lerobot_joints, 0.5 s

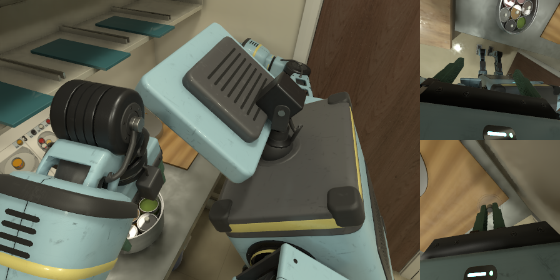R joints 119 87 -79 81 88 -99 28, 415 -648 942, 0 0 -100, -56 -83 0, 13. L joints 144 50 -53 116 -43 115 -93, 308 218 1206, 0 -21 -98, -2 -98 21, 110. Torso joints 365. Base. Camera 129 464 1582, 22 -75 -63, -95 -31 4
{"right_j1.pos": 118.7, "right_j2.pos": 87.2, "right_j3.pos": -79.2, "right_j4.pos": 80.9, "right_j5.pos": 88.3, "right_j6.pos": -99.4, "right_j7.pos": 27.9, "right_grip.pos": 11, "left_j1.pos": 143.6, "left_j2.pos": 50.0, "left_j3.pos": -52.9, "left_j4.pos": 115.6, "left_j5.pos": -43.2, "left_j6.pos": 115.3, "left_j7.pos": -93.3, "left_grip.pos": 100, "t1.pos": 365.2, "forward.pos": 0.0, "left.pos": 0.0, "turn_left.pos": 0.0}

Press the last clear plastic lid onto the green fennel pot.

{"right_j1.pos": 118.8, "right_j2.pos": 87.5, "right_j3.pos": -78.1, "right_j4.pos": 85.9, "right_j5.pos": 89.0, "right_j6.pos": -100.7, "right_j7.pos": 32.7, "right_grip.pos": 6, "left_j1.pos": 143.6, "left_j2.pos": 50.0, "left_j3.pos": -52.9, "left_j4.pos": 115.6, "left_j5.pos": -43.2, "left_j6.pos": 115.3, "left_j7.pos": -93.3, "left_grip.pos": 100, "t1.pos": 365.2, "forward.pos": -0.1, "left.pos": -0.1, "turn_left.pos": 0.0}
